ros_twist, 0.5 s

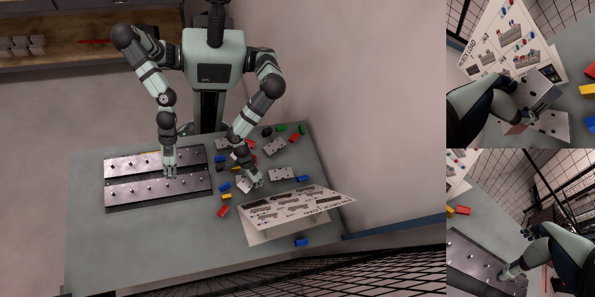R 540 -158 1178, 0 0 -100, 100 0 0, 81, tips 13 -10 103, 18 89 104, 3 90 105, -11 90 102. L 562 163 1019, 0 -1 -100, -70 -71 1, 50, tips 13 -6 105, 17 -69 105, 4 -69 105, -11 -69 102. Base. Camera 903 -59 2129, -41 9 -91, 4 100 8

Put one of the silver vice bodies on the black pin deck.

right_twist: {linear: {x: -0.001, y: -0.002, z: 0.000}, angular: {x: 0.00, y: 0.00, z: 0.00}}
right_gripper: {position: 0.081}
right_thumb: {thumb_x: 0.000, thumb_y: 0.000, thumb_z: 0.000}
right_index: {index_x: 0.000, index_y: 0.000, index_z: 0.000}
right_middle: {middle_x: 0.000, middle_y: 0.000, middle_z: 0.000}
right_ring: {ring_x: 0.000, ring_y: 0.000, ring_z: 0.000}
left_twist: {linear: {x: -0.001, y: -0.002, z: 0.001}, angular: {x: 0.00, y: 0.00, z: 0.00}}
left_gripper: {position: 0.034}
left_thumb: {thumb_x: 0.000, thumb_y: 0.000, thumb_z: 0.000}
left_index: {index_x: 0.000, index_y: 0.000, index_z: 0.000}
left_middle: {middle_x: 0.000, middle_y: 0.000, middle_z: 0.000}
left_ring: {ring_x: 0.000, ring_y: 0.000, ring_z: 0.000}
cmd_vel: {linear: {x: 0.001, y: -0.148}, angular: {z: -0.565}}
